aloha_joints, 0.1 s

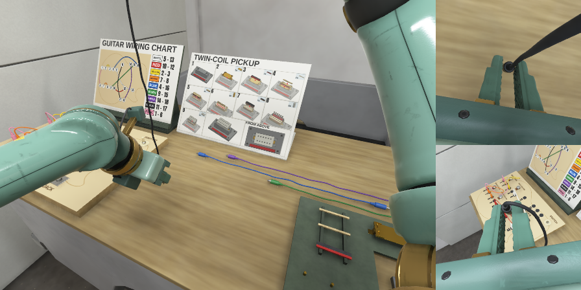R joints 144 36 -77 101 -139 104 -153, 546 -137 488, 91 10 -41, 11 -99 0, 10. L joints 101 0 -85 81 97 -73 40, 534 -173 95, 26 -51 -82, -89 -45 0, 15. Torso joints 247. Base. Head -38 34. Camera 175 -55 420, 65 -51 -56, -62 -79 0
[1.754, -0.003, -1.476, 1.407, 1.693, -1.270, 0.697, 0.14, 2.505, 0.625, -1.351, 1.757, -2.432, 1.820, -2.668, 0.09, 0.247, 0.000, 0.000, 0.000, -0.664, 0.594]

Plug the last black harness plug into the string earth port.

[1.754, -0.004, -1.476, 1.405, 1.693, -1.270, 0.697, 0.00, 2.505, 0.625, -1.351, 1.757, -2.432, 1.820, -2.668, 0.00, 0.247, 0.000, 0.000, 0.000, -0.662, 0.594]
